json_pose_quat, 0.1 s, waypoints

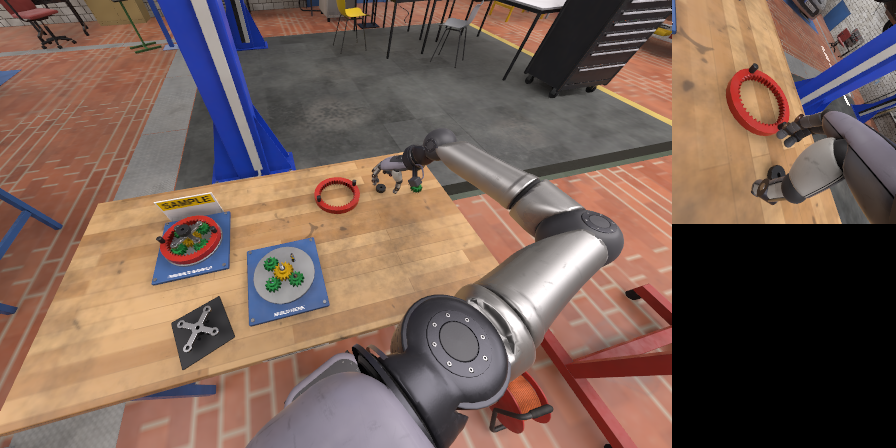R 430 -450 108, 0 0 -100, 96 29 0, 53, tips 12 7 104, 20 72 106, 5 72 105, -8 34 55. Base. Head -35 54. Camera 110 -45 595, 48 -34 -81, -57 -82 0
{"arm": {"position": [0.430, -0.450, 0.108], "rotation": [0.000, -0.594, -0.804, -0.001], "gripper": 0.053, "thumb": [0.012, 0.007, 0.104], "index": [0.020, 0.072, 0.106], "middle": [0.005, 0.072, 0.105], "ring": [-0.008, 0.034, 0.055]}, "base": [0.000, 0.000, 0.000], "head": [-0.611, 0.944]}

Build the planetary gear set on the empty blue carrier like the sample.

{"arm": {"position": [0.427, -0.564, 0.098], "rotation": [0.000, -0.698, -0.716, 0.002], "gripper": 0.052, "thumb": [0.013, 0.008, 0.104], "ring": [-0.008, 0.034, 0.054]}, "base": [0.000, 0.001, 0.000], "head": [-0.605, 0.941]}
